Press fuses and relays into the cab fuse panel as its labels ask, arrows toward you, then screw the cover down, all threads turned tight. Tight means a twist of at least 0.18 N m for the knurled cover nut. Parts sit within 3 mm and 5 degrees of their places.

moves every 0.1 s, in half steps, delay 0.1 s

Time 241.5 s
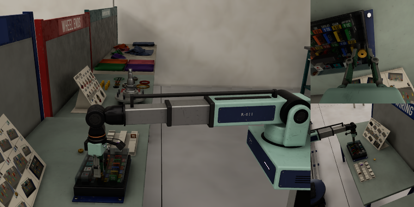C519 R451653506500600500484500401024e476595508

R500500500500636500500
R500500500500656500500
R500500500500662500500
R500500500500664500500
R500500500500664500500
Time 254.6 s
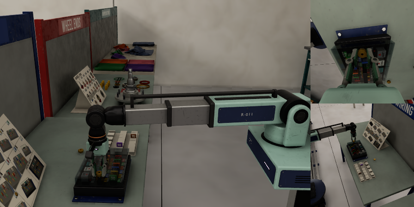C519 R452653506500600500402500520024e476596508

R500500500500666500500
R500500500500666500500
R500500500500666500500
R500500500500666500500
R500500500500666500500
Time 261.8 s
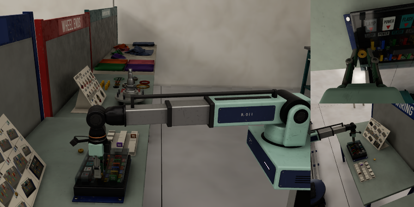C519 R452653506500600500521500598024e477596508

R500500500500666500500
R500500500500666500500
R500500500499666498500
R500500500499666498500
R500500500499656498500
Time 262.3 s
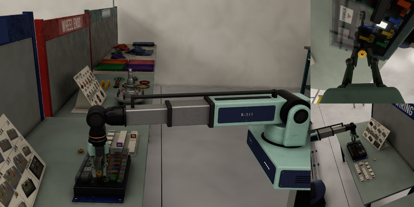C519 R452653506500600500597500523024e477596508

R500500500500616500500
hold
hold
hold
R500500500500504500500
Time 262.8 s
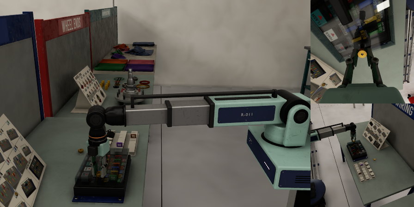C519 R452653506500600500593500463024e477596508

hold
hold
R500500500500530500500
R500500500500558500500
R500500500500582500500
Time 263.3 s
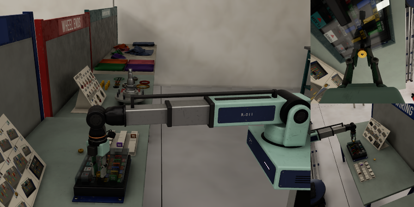C519 R452653506500600500590500456024e477596508

R500500500500588500500
R500500500500566500500
R500500500500540500500
hold
hold
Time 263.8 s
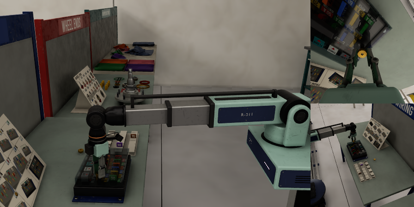C519 R452653506500600500563500423024e476596508

hold
hold
R500500500500504500515
R500500500500502500511
hold
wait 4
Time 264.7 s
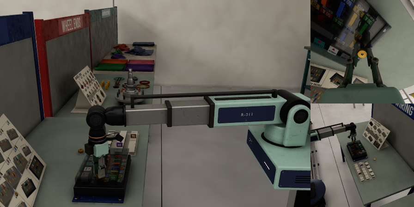C519 R452653506500600500562500422025e476596508

R500500500500502500500
R500498500
R500482500
R498462505500494500500
R484448535502462504500
R468446569500426506500
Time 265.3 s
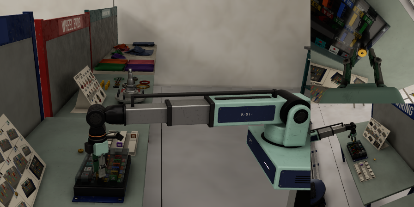C519 R451651506500600500562500421035e476594508

R456458598502396506500
R448474612502380506505
R446486617506372504500
R447496619506368504500
R446502621507366501500
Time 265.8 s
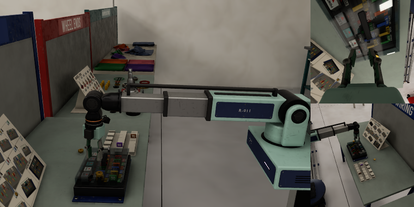C519 R443644523496600500596504474035e471587523

R446506621507366501500
R445510620509366501500
R447514619509364501500
R447516619509364501500
R446520621508364499500
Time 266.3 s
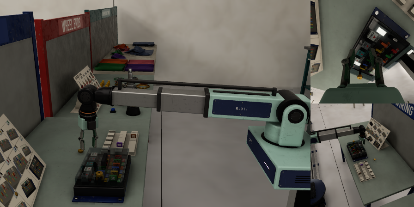C519 R433645546495600500580504560040e460588543

R446524621508364499500
R447528619507364497500
R447534619507362497500
R447540619507364495500
R449550614505368496500
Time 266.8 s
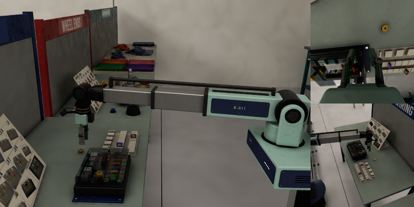C519 R422650570496600501499499600040e449592564

R453558606502378495500
R463562584500404496500
R475562560500432494500
R488546533500460496500
R493526516
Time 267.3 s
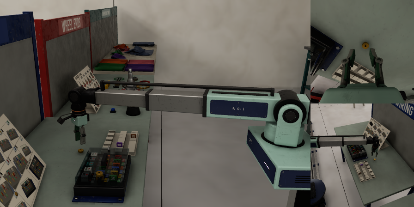C519 R413661589499600500431500572040e438602582

hold
hold
hold
hold
R503512501
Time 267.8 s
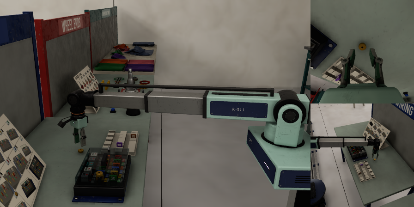C519 R413664591500600500425500566040e436605584

R503526501
R501538502
R501542502
R500540500
R500536500
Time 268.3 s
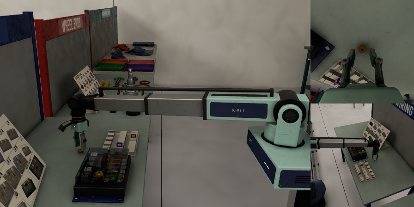C519 R413670591500600500425500566040e437610584

R500528500
R500520500
hold
R500506500
hold
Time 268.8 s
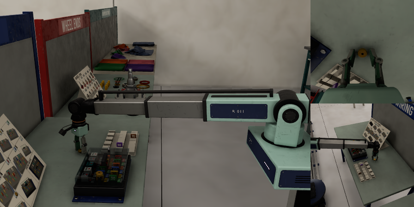C519 R413674591500600500425500566040e437614584

R500500500500500500472
R500500500
hold
hold
hold
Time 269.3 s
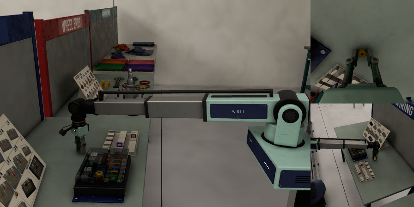C519 R413674591500600500425500566024e437615584

hold
R500494500
R500486500
R500470500
R500454500
R500452500
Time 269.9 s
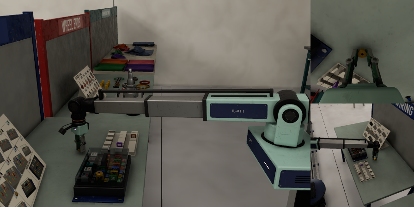C519 R413672591500600500425500566024e437613584

R500466500
hold
hold
hold
hold
